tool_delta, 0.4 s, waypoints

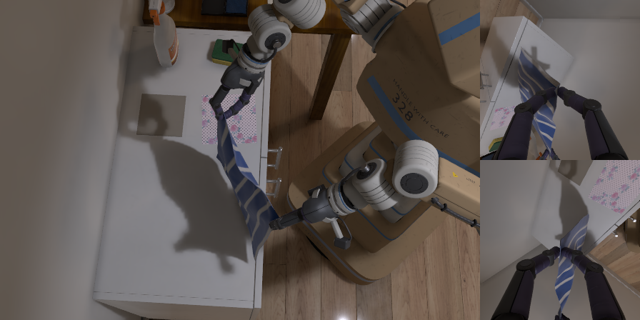R -35 1011 478, -38 87 -32, 81 48 34, 0, tips 0 -6 147, 0 9 148. L 75 1011 238, -68 72 -11, -61 -65 -46, 0, tips 0 3 147, 0 -12 148. Camera 1331, 0 94 35, 100 0 0

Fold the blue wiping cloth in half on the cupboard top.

R508447524502503471500t500515492i500478489 L485495497501498464500t500487494i500521490
